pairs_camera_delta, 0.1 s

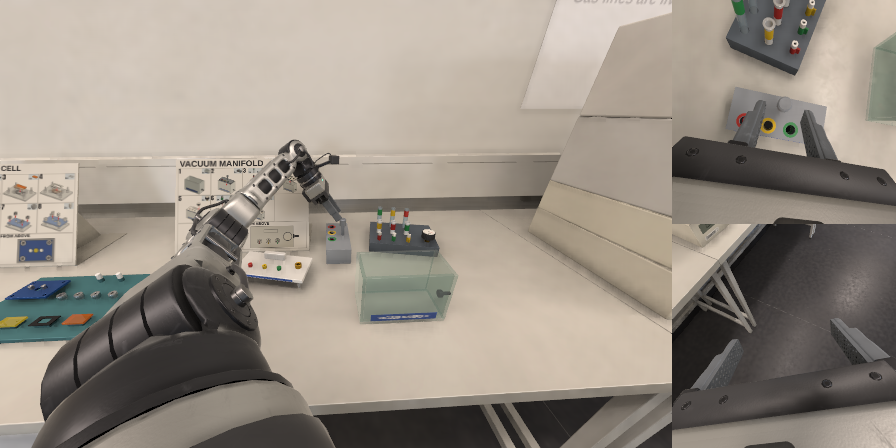R 402 228 -234, 66 42 63, 61 20 -77, 110. L 2 -33 679, 56 73 40, 3 46 -89, 45. Base. Head 57 27. Camera 408, 0 -89 -46

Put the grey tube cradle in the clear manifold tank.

R: position x=+0 y=+0 z=+0 | L: position x=+13 y=+16 z=+9 | base forward=+0 left=+0 turn_left=+0.0
